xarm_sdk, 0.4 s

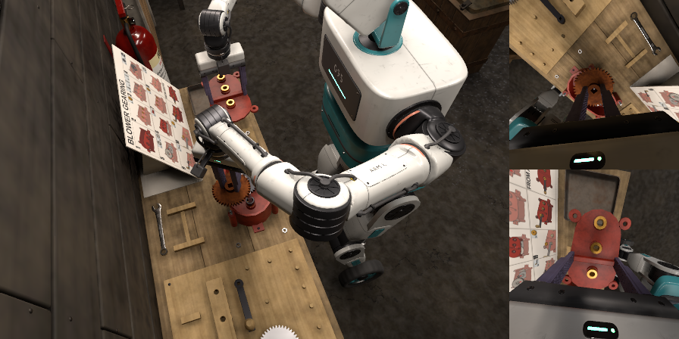R 383 -247 988, 0 1 -100, -100 -2 0, 96. L 450 66 987, -1 0 -100, 83 -56 -1, 29. Base. Camera 459 559 1824, -8 -52 -85, -96 27 -7
right.set_servo_cartesian([382.8, -247.2, 988.3, 179.8, 0.3, -88.6])
right.set_gripper_position(636)
left.set_servo_cartesian([450.2, 66.2, 986.9, -179.6, 0.3, 56.0])
left.set_gripper_position(195)
base.move(0.0, 0.0, 0.0)

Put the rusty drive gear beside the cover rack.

right.set_servo_cartesian([382.6, -247.0, 992.3, 179.8, 0.1, -88.6])
right.set_gripper_position(569)
left.set_servo_cartesian([529.4, 68.6, 940.8, -180.0, 0.1, 56.0])
left.set_gripper_position(130)
